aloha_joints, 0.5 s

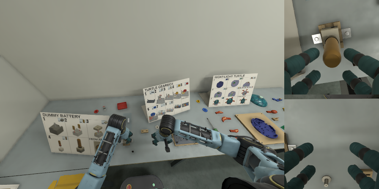R joints 29 44 -65 119 44 -90 -26, 333 -141 109, 0 0 -100, -1 100 0, 48, tips 19 -32 130, 19 32 131, -19 32 131, -19 -32 131. L joints -1 -3 -24 108 -3 -108 101, 365 92 103, 0 -1 -100, -19 -98 1, 32, tips 18 24 131, 19 -24 131, -19 -24 131, -19 24 131. Torso joints 841. Base. Camera 133 -7 743, 70 -5 -72, -8 -100 0
[-0.025, -0.058, -0.412, 1.889, -0.060, -1.887, 1.771, 0.29, 0.018, 0.024, 0.131, 0.019, -0.024, 0.131, -0.019, -0.024, 0.131, -0.019, 0.024, 0.131, 0.505, 0.769, -1.127, 2.081, 0.773, -1.578, -0.446, 0.43, 0.019, -0.032, 0.130, 0.019, 0.032, 0.131, -0.019, 0.032, 0.131, -0.019, -0.032, 0.131, 0.841, 0.000, 0.000, 0.000]

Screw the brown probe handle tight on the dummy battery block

[-0.054, -0.150, -0.374, 1.880, -0.165, -1.878, 1.994, 0.29, 0.018, 0.024, 0.131, 0.019, -0.024, 0.131, -0.019, -0.024, 0.131, -0.019, 0.024, 0.131, 0.505, 0.769, -1.127, 2.081, 0.773, -1.577, -0.446, 0.44, 0.019, -0.032, 0.130, 0.019, 0.033, 0.131, -0.019, 0.032, 0.131, -0.019, -0.033, 0.131, 0.841, 0.000, 0.000, 0.000]
